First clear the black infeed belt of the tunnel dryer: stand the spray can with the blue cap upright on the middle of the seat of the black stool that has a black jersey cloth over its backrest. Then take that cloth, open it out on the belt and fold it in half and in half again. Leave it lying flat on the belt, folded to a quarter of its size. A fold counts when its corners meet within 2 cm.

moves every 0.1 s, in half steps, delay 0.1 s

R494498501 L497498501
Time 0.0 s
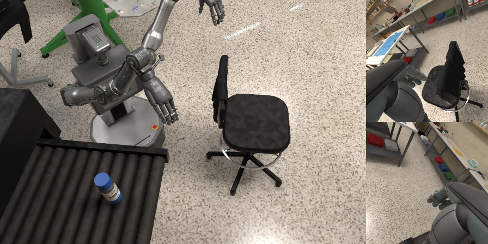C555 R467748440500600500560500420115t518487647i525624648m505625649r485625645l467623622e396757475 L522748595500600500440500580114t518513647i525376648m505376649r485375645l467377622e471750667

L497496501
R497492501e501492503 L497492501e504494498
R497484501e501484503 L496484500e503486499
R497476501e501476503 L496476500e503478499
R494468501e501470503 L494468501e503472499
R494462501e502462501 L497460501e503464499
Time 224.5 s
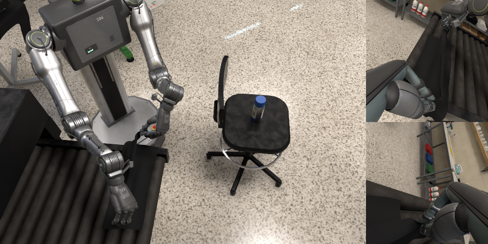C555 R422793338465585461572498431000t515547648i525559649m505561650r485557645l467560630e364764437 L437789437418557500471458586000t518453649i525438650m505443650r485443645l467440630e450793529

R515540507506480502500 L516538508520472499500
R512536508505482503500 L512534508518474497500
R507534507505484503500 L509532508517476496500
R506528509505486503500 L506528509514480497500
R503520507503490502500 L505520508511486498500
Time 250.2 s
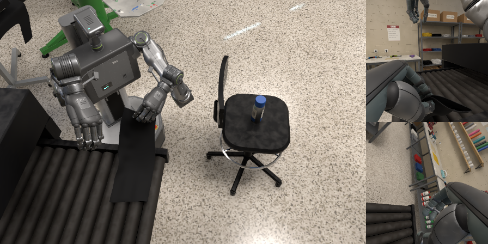C555 R410704377475590464569490428036t517529648i525583649m504583649r485584645l468586630e369723450 L432765446434572479513539591000t518453647i525436649m505437649r485441644l468440630e480816513

L495488485534500496500
L494490465538500493500
L488492445539500494500
L485494431538500493500
L485496424535500494500
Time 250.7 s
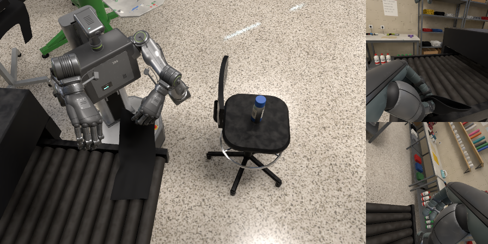C555 R410704377475590464569490428036t517529648i525583649m504583649r485584645l468586630e369723450 L431764440436577500514512598000t518453647i525436649m505437649r485441644l468440630e476802508

L485498424530500493500
L485502424525498495500
L486504422517498496500
L485506416505498496500
L486510415491498499500
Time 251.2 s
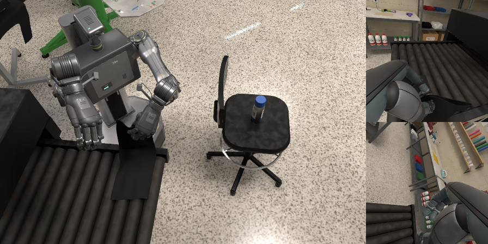C555 R410704377475590464569490428036t517529648i525583649m504583649r485584645l468586630e369723450 L428764425438577516515491598000t518453647i525436649m505437648r485441644l468440630e465782501

L484514414478498500500
L489520414470496502500
L490526415466496504500
L491536418463496505500
L490544422463498505500
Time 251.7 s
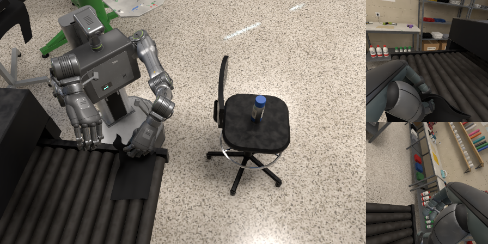C555 R410704377475590464569490428036t517529648i525583649m504583649r485584645l468586630e369723450 L425769403437577505515506599000t518453647i525436649m505437648r485441644l468440630e456773499

L492552428465498503500
L492560435469498504500
L494568444472496503500
L494572453473496504500
L496576462473498504500
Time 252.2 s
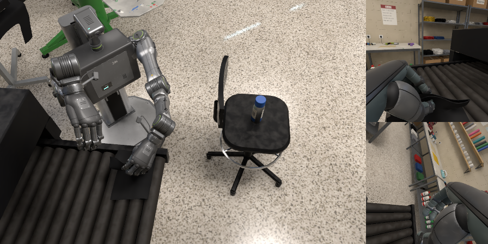C555 R410704377475590464569490428036t517529648i525583649m504583649r485584645l468586630e369723450 L423781387435575487514529595000t518453647i525436649m505437648r485441644l468440630e452777497

L496576469476498504500
L496574476482498503500
L496570483487498501500
L497562491490498501500
L499552497
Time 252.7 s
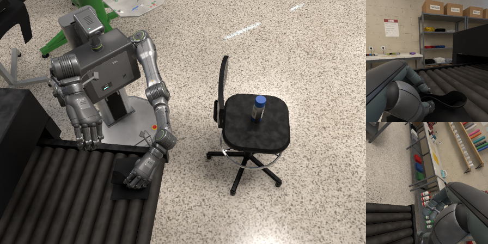C555 R410704377475590464569490428036t517529648i525583649m504583649r485584645l468586630e369723450 L422797379433571477513542590000t518453647i525436649m505437648r485441644l468440630e450788496

L499538502
L498524503
L498510506
hold
hold
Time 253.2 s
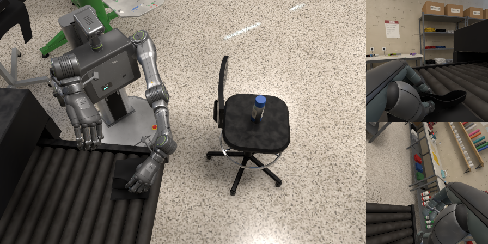C555 R410704377475590464569490428036t517529648i525583649m504583649r485584645l468586630e369723450 L422804378433570475513544589000t518453647i525436649m505437648r485441644l468440630e449791496

hold
L499498509
hold
hold
hold
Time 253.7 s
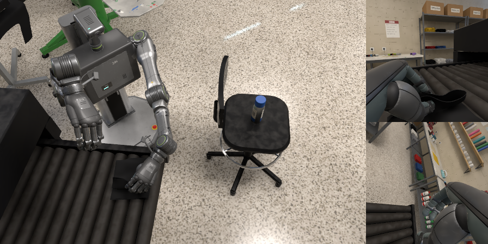C555 R410704377475590464569490428036t517529648i525583649m504583649r485584645l468586630e369723450 L422805378433570475513544589000t518453647i525436649m505437648r485441644l468440630e449792496

hold
hold
hold
hold
hold
